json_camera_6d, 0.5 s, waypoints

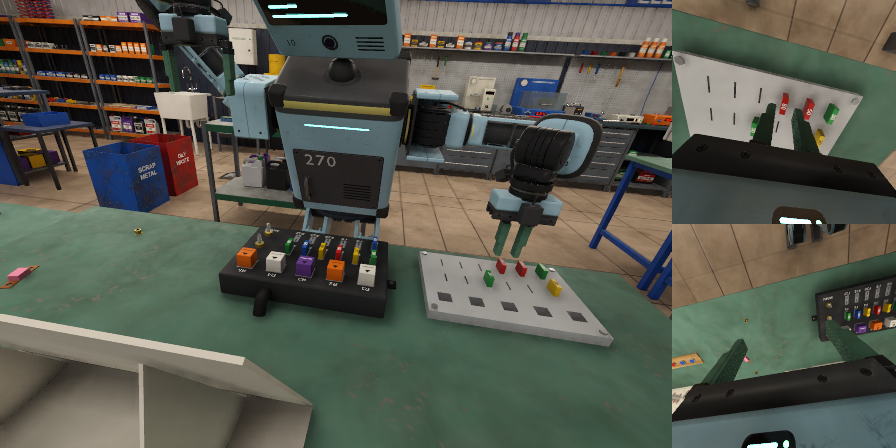R -273 -279 613, -5 90 44, 98 12 -12, 110. L 353 53 619, -6 89 45, 98 12 -12, 24. Base. Camera 371, 6 -90 -44
{"right": {"position": [-0.273, -0.279, 0.613], "rotation": [0.165, -0.429, 0.888, 0.985, 0.122, -0.124], "gripper": 0.110}, "left": {"position": [0.353, 0.053, 0.619], "rotation": [0.164, -0.432, 0.887, 0.985, 0.122, -0.123], "gripper": 0.024}, "base": [0.000, 0.000, 0.000]}

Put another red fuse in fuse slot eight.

{"right": {"position": [-0.273, -0.280, 0.613], "rotation": [0.165, -0.429, 0.888, 0.985, 0.122, -0.124], "gripper": 0.110}, "left": {"position": [0.350, 0.083, 0.633], "rotation": [0.163, -0.432, 0.887, 0.985, 0.120, -0.123], "gripper": 0.021}, "base": [0.000, 0.000, 0.000]}
